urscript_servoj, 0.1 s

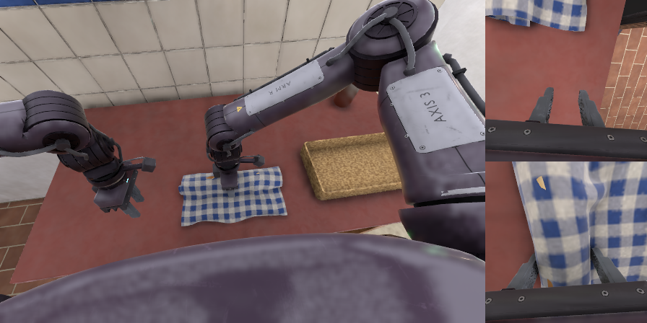R joints 102 7 -122 104 -58 4 96, 388 0 16, 0 -1 -100, -100 3 0, 74. L joints 123 60 -132 131 -75 14 65, 313 255 101, -20 0 -98, -98 -2 20, 36. Torso joints 739. Base. Camera 123 -6 595, 51 -7 -86, -13 -99 0
servoj([1.7749, 0.1197, -2.1270, 1.8067, -1.0157, 0.0754, 1.6799]) # right
rq_move(84) # right
servoj([2.1403, 1.0557, -2.2980, 2.2813, -1.3177, 0.2461, 1.1401]) # left
rq_move(171) # left
set_torso([0.739])
set_base([0.000, 0.000, 0.0000])

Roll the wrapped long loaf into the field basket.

servoj([1.7748, 0.1282, -2.1260, 1.8128, -1.0102, 0.0717, 1.6773]) # right
rq_move(91) # right
set_base([0.000, 0.000, -0.0003])
